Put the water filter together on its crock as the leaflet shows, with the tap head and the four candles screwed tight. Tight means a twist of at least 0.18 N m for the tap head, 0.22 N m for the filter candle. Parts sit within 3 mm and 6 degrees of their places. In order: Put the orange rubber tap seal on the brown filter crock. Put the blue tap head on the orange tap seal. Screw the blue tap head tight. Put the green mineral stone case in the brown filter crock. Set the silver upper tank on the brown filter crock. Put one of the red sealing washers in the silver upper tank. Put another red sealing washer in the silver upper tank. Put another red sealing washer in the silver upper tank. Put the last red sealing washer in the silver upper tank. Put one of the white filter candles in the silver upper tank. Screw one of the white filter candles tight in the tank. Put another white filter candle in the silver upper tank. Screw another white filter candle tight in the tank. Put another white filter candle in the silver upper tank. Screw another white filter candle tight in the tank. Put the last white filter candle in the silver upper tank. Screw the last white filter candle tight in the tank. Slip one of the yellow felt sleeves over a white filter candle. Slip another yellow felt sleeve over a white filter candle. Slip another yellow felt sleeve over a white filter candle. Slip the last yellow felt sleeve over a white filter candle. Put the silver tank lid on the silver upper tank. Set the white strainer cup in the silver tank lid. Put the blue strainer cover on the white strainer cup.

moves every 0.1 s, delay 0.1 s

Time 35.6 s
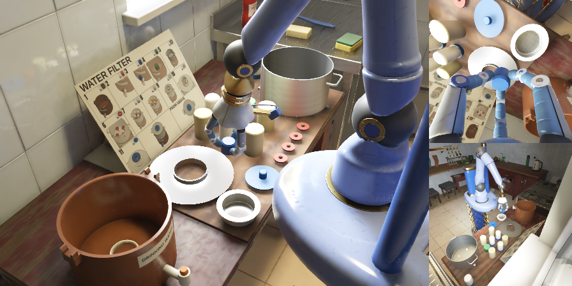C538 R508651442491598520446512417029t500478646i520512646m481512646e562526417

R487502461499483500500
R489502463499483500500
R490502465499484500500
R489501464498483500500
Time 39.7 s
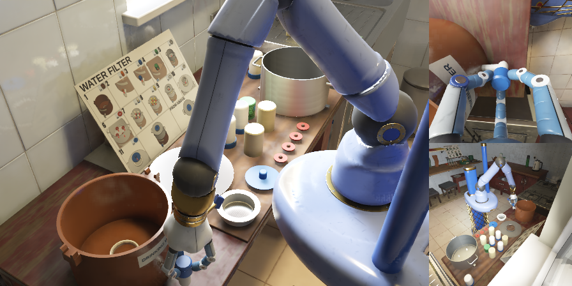C538 R484675377486599503538508408030t500478646i520511646m481512646e523545407

R500500500
R500501501
R500502501
R500503500
R500503500
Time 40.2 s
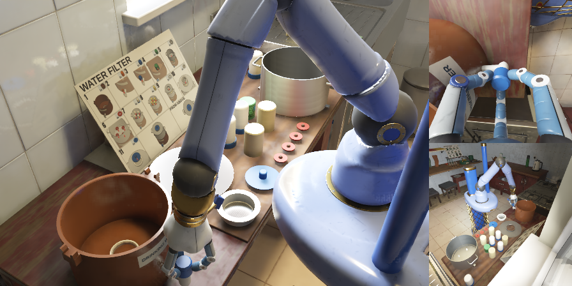C538 R484676377486599503538508408030t500478646i520511646m481512646e522545407

R500503500
R501503499
R500502499t499512495i488494494m515490493
R500501500
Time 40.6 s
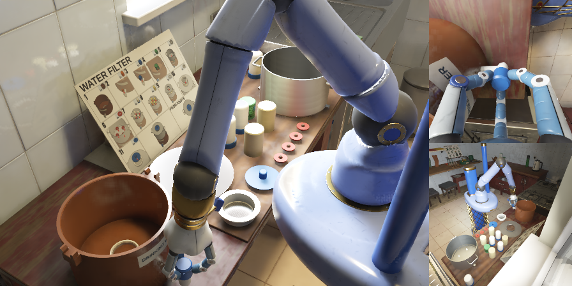C538 R484677377486599503538508408030t500477646i521511646m481512646e522546406

R500501501t499512495
Rt499512496
Rt499513495i486493494m516490492
Rt499512496i488494495m515490493
Rt499512495
Rt499512495
hold
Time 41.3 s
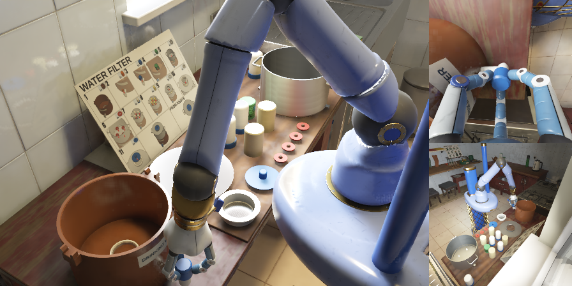C538 R484677377486599503538508408030t500478647i521512646m481512646e521546406

hold
R500501500
hold
R500502500t499512495i487493494m516489492
R500503500t499514494i484492493m518488491
R500503500t499515493i482491491m519487489
Rt499516493i481490491m520487489
R500503500t499516493
Rt499516493
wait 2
R500503500500504500500
